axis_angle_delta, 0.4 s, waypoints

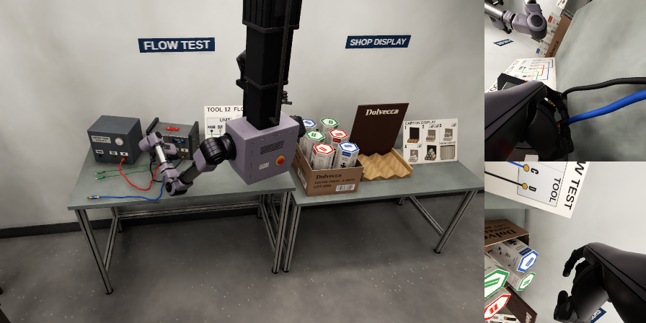R 302 -396 373, -33 -88 -35, 94 -25 -24, 13, tips 16 27 109, 23 66 110, 5 43 74, -11 40 66, -27 38 60. L 548 252 36, 39 -24 -89, 30 95 -13, 1, tips 15 -33 109, 21 -54 110, 5 -45 63, -12 -43 56, -28 -40 51. Base. Camera -1033 732 1191, 69 -42 -59, -50 -86 3

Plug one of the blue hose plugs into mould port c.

right position: 0.0 0.0 0.0; gripper: 1.4; thumb: -0.1 0.1 0.0; index: 0.0 0.0 0.0; middle: 0.0 0.0 0.0; ring: 0.0 0.0 0.0; little: 0.0 0.0 0.0
left position: 0.2 -0.2 0.0; rotation: 0.82 0.18 -0.54 0.1; gripper: 0.0; thumb: 0.2 -0.5 -0.2; index: 0.0 0.4 -0.2; middle: 0.0 0.0 0.3; ring: 0.0 0.1 0.2; little: 0.0 0.1 0.2
base: 0.0 0.0 0.0
